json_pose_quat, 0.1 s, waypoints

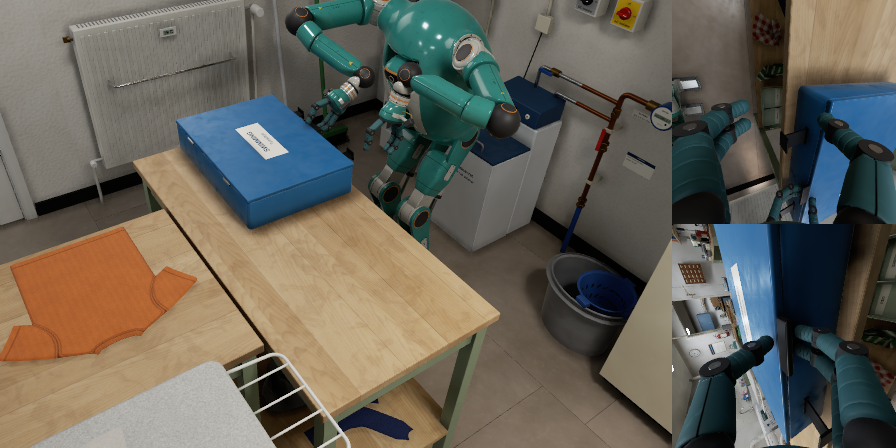R 497 -3 910, 86 0 -50, -50 0 -86, 22, tips 0 -20 145, 12 19 146, -12 19 147. L 420 248 936, 38 0 -92, 92 0 38, 75, tips 0 47 145, 12 -45 146, -12 -46 147. Base. Camera 1432 1431 1925, -45 -62 -64, -83 56 4
{"right": {"position": [0.497, -0.003, 0.910], "rotation": [0.353, -0.612, 0.613, -0.352], "gripper": 0.022, "thumb": [0.000, -0.020, 0.145], "index": [0.012, 0.019, 0.146], "middle": [-0.012, 0.019, 0.147]}, "left": {"position": [0.420, 0.248, 0.936], "rotation": [0.138, 0.694, 0.693, 0.139], "gripper": 0.075, "thumb": [0.000, 0.047, 0.145], "index": [0.012, -0.045, 0.146], "middle": [-0.012, -0.046, 0.147]}, "base": [0.000, 0.000, 0.000]}

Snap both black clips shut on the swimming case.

{"right": {"position": [0.486, -0.006, 0.908], "rotation": [0.349, -0.615, 0.616, -0.348], "gripper": 0.028, "thumb": [0.000, -0.022, 0.145], "index": [0.012, 0.022, 0.146], "middle": [-0.012, 0.022, 0.147]}, "left": {"position": [0.431, 0.246, 0.926], "rotation": [0.155, 0.690, 0.689, 0.156], "gripper": 0.080, "thumb": [0.000, 0.049, 0.145], "index": [0.012, -0.048, 0.146], "middle": [-0.012, -0.049, 0.147]}}
